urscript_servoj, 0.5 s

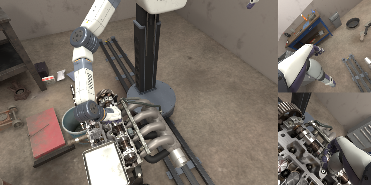R joints 28 50 -32 49 92 -90 -124, 435 -474 745, 0 -1 -100, -24 97 -1, 0, tips 17 35 106, 19 56 107, 7 43 70, -9 41 63, -21 39 56. L joints 88 3 -49 77 40 -110 50, 625 -12 1258, 0 0 -100, -100 0 0, 96, tips 15 12 123, 21 -106 124, 4 -106 125, -13 -107 122, -28 -104 102. Torso joints 752. Base. Camera 920 -563 1474, -61 29 -74, 44 90 -1
servoj([0.4953, 0.8669, -0.5665, 0.8500, 1.6130, -1.5681, -2.1722]) # right
rq_move(255) # right
set_thumb([0.017, 0.035, 0.106]) # right
set_index([0.019, 0.056, 0.107]) # right
set_middle([0.007, 0.043, 0.070]) # right
set_ring([-0.009, 0.041, 0.063]) # right
set_little([-0.021, 0.039, 0.056]) # right
servoj([1.5378, 0.0538, -0.8513, 1.3451, 0.7014, -1.9123, 0.8703]) # left
rq_move(0) # left
set_thumb([0.015, 0.012, 0.123]) # left
set_index([0.021, -0.106, 0.124]) # left
set_middle([0.004, -0.106, 0.125]) # left
set_ring([-0.013, -0.107, 0.122]) # left
set_little([-0.028, -0.104, 0.102]) # left
set_torso([0.752])
set_base([0.000, 0.000, 0.0000])

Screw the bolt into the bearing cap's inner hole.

servoj([-0.0447, 1.0542, -0.2907, 1.3168, 1.7825, -0.8021, -1.2227]) # right
set_thumb([0.018, 0.041, 0.104]) # right
set_index([0.020, 0.050, 0.105]) # right
set_middle([0.007, 0.045, 0.066]) # right
set_ring([-0.010, 0.042, 0.059]) # right
set_little([-0.022, 0.041, 0.054]) # right
servoj([1.5428, 0.0512, -0.8507, 1.3395, 0.7024, -1.9135, 0.8684]) # left
set_torso([0.750])
set_base([0.000, 0.000, -0.0004])
